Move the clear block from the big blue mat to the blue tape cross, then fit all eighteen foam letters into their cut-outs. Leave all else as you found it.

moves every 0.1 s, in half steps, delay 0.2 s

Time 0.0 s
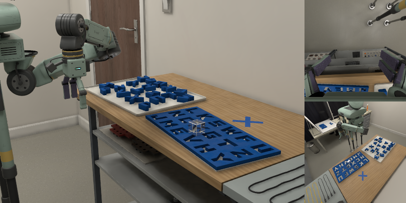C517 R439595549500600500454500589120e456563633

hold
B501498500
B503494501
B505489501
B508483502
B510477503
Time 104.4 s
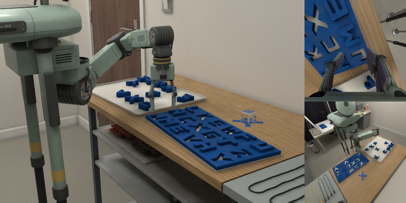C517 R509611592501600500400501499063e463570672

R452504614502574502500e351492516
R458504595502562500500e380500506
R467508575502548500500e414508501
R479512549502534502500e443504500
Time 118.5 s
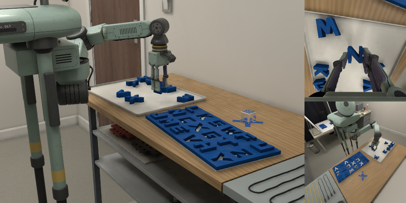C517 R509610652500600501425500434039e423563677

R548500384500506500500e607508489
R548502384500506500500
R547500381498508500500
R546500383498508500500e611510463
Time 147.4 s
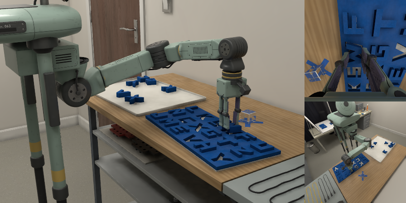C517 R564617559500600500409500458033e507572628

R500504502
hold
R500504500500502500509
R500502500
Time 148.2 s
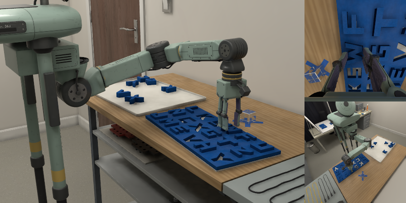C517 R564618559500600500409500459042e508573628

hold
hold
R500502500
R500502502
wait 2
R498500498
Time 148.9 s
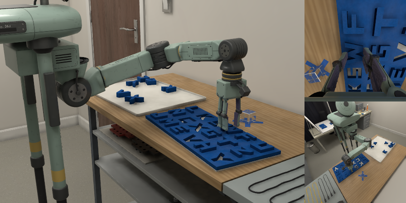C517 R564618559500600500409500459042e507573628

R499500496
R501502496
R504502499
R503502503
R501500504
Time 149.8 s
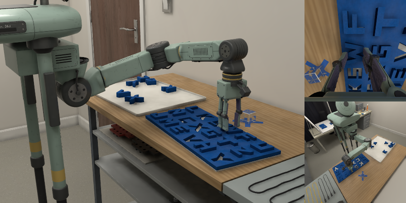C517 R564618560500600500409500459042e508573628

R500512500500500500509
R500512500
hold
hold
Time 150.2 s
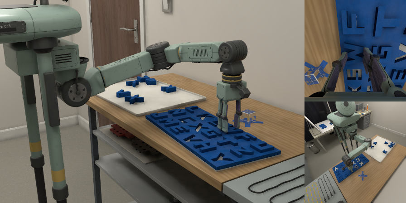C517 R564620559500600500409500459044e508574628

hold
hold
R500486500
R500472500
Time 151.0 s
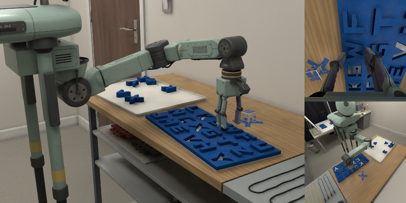C517 R563615560500600500409500459052e507572628

R465480593500504500500
R457490611500504500500
R456498615500504502500
R455500617500506502500e420488583
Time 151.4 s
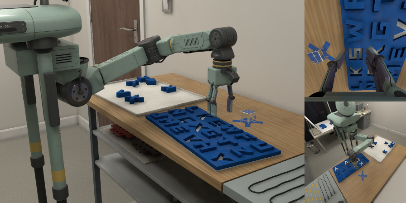C517 R557610577500600500408500461059e500570640

R455500619e413484577
R453500621502504500500
R454500617502506502500
R455500619500506502500
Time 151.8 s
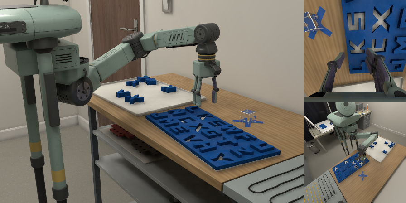C517 R549610599500600500407500464059e483568658

R455500621500504502500e406488547
R455502617500504500500e405484538
R455500617502504500500
R455500617502504502500
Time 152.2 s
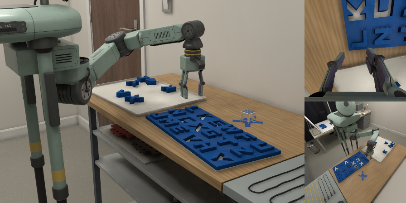C517 R539610624500600500405500467059e464569671

R454500617500504502500e418494519
R453500619500504500500e415484512
R455498617502504500500
R455500619502504500500
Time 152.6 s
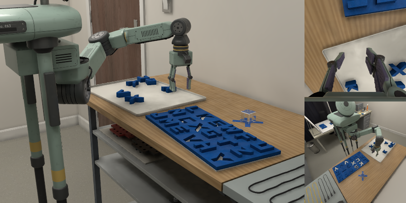C517 R528610653500600499404500471059e445569677

R455502617500504500500
R455500617502504500500
R455500619502506500500e460482495
R455500617e464480494
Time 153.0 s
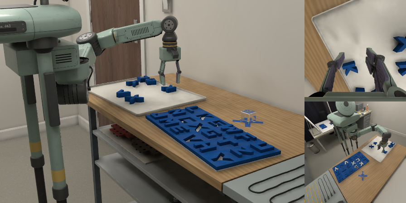C517 R518610678500600499403500474059e431570679

R453498621502504500500
R455500619502504500500
R455502617502504500500
R456504615502504500500
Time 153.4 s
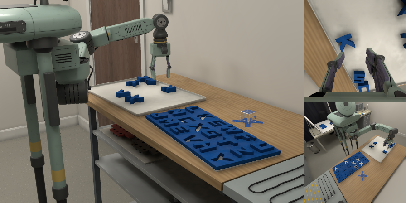C517 R509610700500600499403500477059e424569679

R462508598502504500500
R473510576502504500500
R485512548
R492514529
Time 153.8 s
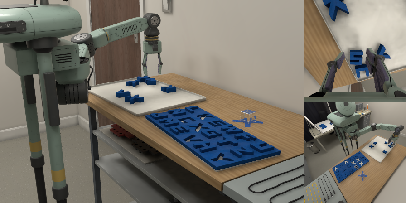C517 R500611724500600499402500480059e425571679

R497510512
hold
hold
hold
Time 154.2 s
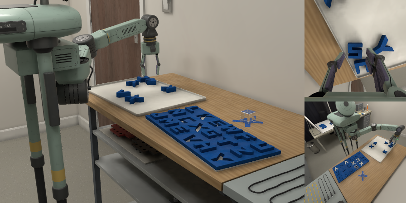C517 R497613732500600500402500481059e426573680

hold
R502520498
R502540498
R500542500
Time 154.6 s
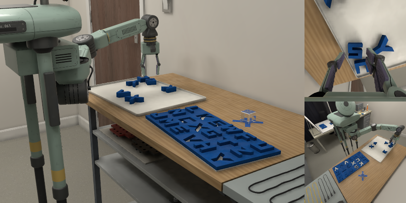C517 R498613731500600500402500481059e426572680

R500528502
R500512500
R500504500
hold
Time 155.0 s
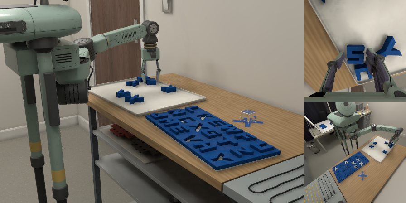C517 R498621731500600500402500481059e425576681

R500500500500502500475
hold
hold
hold
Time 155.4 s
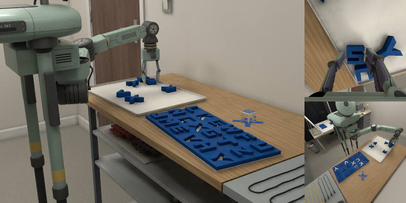C517 R498621731500600500402500482055e425576681

hold
R500500500
hold
hold
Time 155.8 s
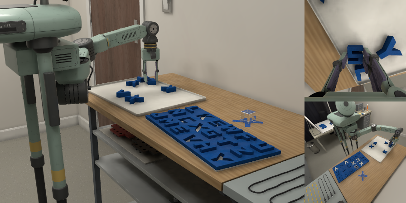C517 R498621731500600500402500482039e425576681

hold
R500498500
R500492500
R500480500
R500468500
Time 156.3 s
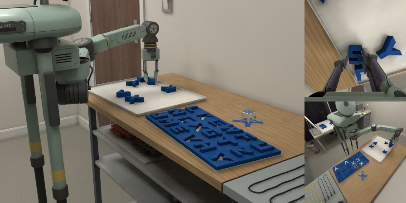C517 R498621731500600500402500482035e425576681

R500466500
R500474500
R500486500
hold
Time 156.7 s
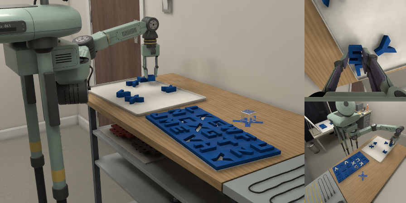C517 R498616731500600500402500482035e426573680

R500500500
hold
R500498498500498500500
R505494489500494500500
R510488474500490500500
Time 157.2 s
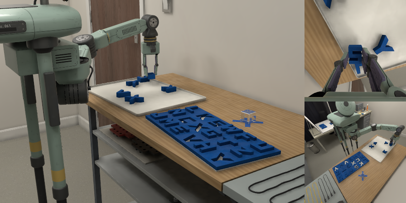C517 R498613731500600500402500482035e426572680

R520486449500482500500
R528488428500476500500
R535494407498470500500
R540496392498464500500
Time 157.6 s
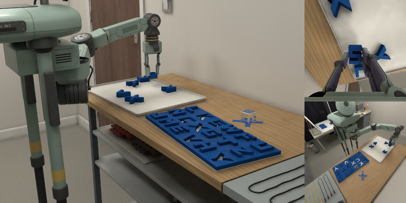C517 R500611725500600500403500474035e425571679

R544498387500462500500
R544500387500462500500
R544500385498460500500
R546500383498460500500
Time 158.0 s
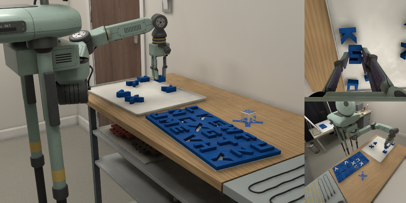C517 R509610701500600501415500448035e423568679

R546500385498462500500
R544500387498462500500
R544500385498462498500
R544500385498462500500e553488491
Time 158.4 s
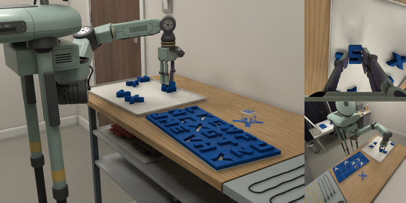C517 R519610676500600501433500426035e429564677

R546500383498460500500e563498492
R546500387498462500500e568498489
R544500385498462500500e574508488
R544500387500462500500e578502481
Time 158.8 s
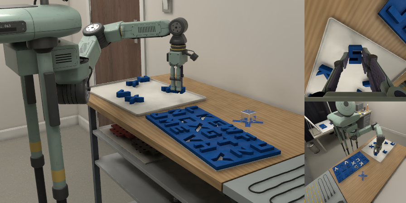C517 R527610655500600501454500411035e440560675

R544500387500462500500e580498473
R544500385498462498500e585506470
R544500385498460498500e584500461
R544500387498460500500e582492453
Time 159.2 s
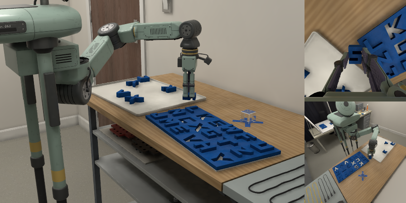C517 R536610630499600501481501402035e457560670

R544498387500462500500e587506448
R544500387500462500500e585504441
R544504387500462498500e578494433
R543508389498462498500e571494430
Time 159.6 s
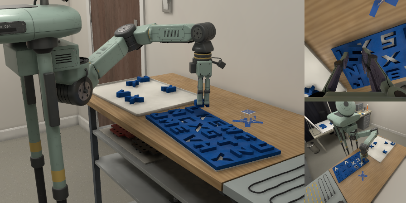C517 R547610602499600500513501401035e476560660

R535516409498468498500e564518443
R528522430498474500500e553530456
R514526464500486500500e527522479
R505524489500494498500e509514496
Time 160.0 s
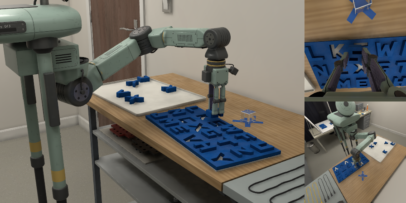C517 R555612582500600500536500407035e492561646

R500514500e501508504
Re499502504
hold
R500500500
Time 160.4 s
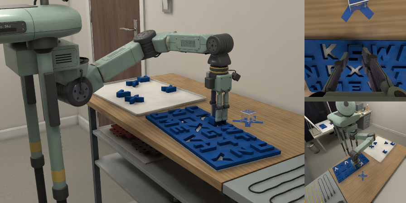C517 R556617578500600501542501409035e496565643

hold
R500502500
R500504502
R500504502
R500504500500500500510
hold
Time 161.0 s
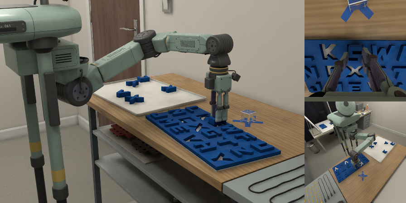C517 R556617578500600500542500409035e495565644

hold
hold
hold
hold
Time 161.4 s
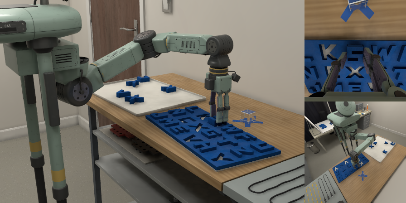C517 R556618578500600500542500409046e495565644

hold
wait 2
R498502500
R496502499
R500500500
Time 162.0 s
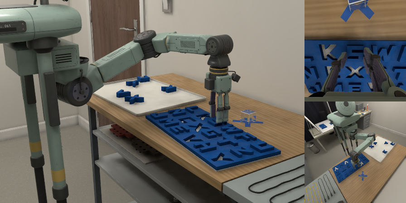C517 R556618578500600500542500409045e495565644

R504500499
hold
R503502503
R501500504
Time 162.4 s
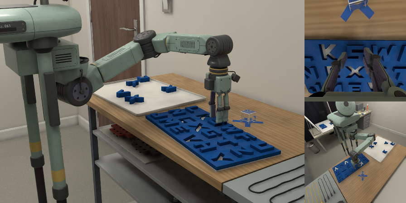C517 R556618578500600500542500409045e495565644

R497500503
R494502499
hold
R500504498
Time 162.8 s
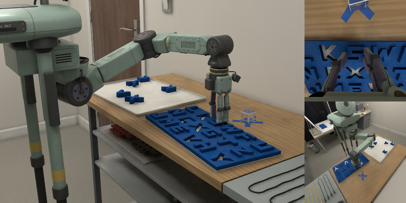C517 R557618578500600500542500409046e495565644

R502508500
R502508500
R500508500
R500510500
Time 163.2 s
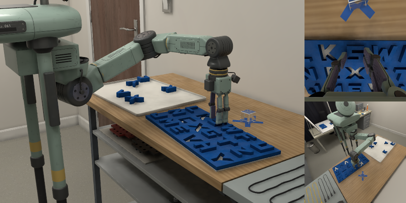C517 R556619578500600500542500409046e495566644

R500512500500500500509
hold
hold
hold
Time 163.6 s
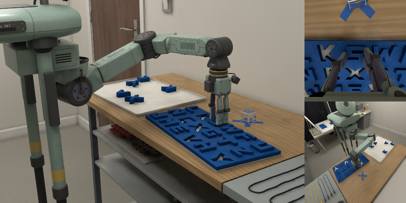C517 R556620578501600500542500409046e495566644

hold
hold
R500488500
R500474502500498500500
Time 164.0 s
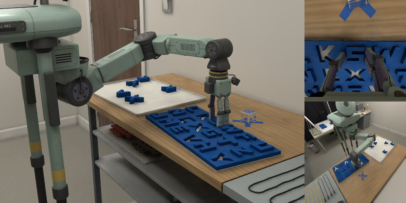C517 R556621578500600500542500409055e496566645

R498466508500492500500
R494466517500484500505
R483468541500472500500
R473472566500462500500
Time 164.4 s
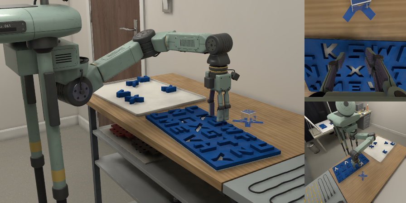C517 R556615579500600500546500411055e495564644

R463480592500450500500
R456490607500444502500e422492567
R452496616500440502500e422520573
R454500615500440502500e422524567
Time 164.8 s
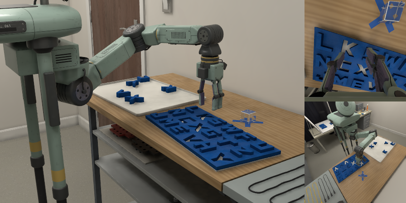C517 R550610594501600500571500429060e485560653

R454500615500440502500e414506555
R454500615500440502500e410494544
R454500615502440500500e410496537
R454502617502438500500
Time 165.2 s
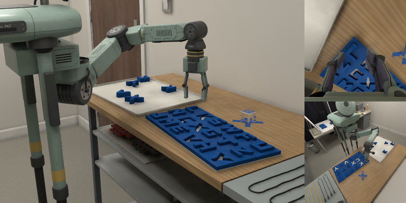C517 R539610619500600499594499467060e466562667

R454500613500440502500
R454500615500440502500
R452500616502440502500
R452500614502440500500
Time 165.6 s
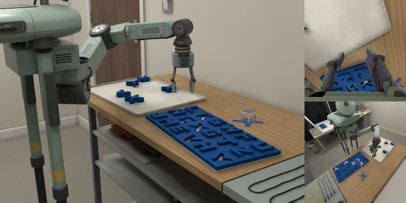C517 R530610644501600499599500512060e447561674

R454500617502440500500
R454500617500440500500
R454500613500440500500e452504502
R452500616502438500500
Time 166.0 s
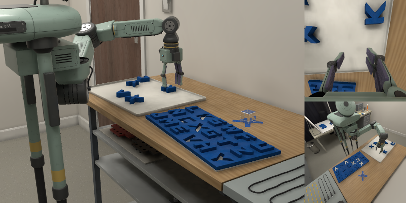C517 R519610669501600500584500554060e431560675

R454500617502440502500
R454500613502442502500
R454500617502440500500
R454500617502440500500
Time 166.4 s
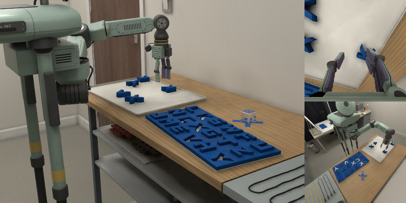C517 R509610694500600499552500585060e422560675

R454500617502440500500
R454500613502440500500
R454502615502440500500
R457504611502442500500
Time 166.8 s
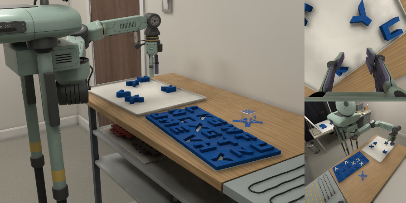C517 R500610716500600499515501599060e420561676

R465506595502450500500
R471510574502460500500
R483514547502474500500
R492514527502484500500
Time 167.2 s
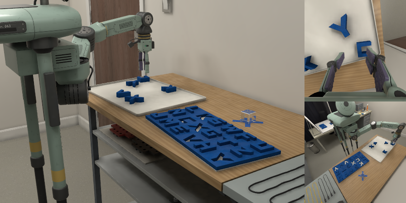C517 R490611740500600499469501595060e427564677

R500508510
hold
R502500500
hold
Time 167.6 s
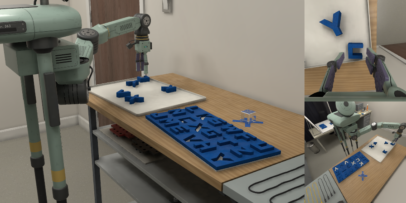C517 R488613746500600499459501591060e430566678

R500504500
R500522500
R500540500
R500540500
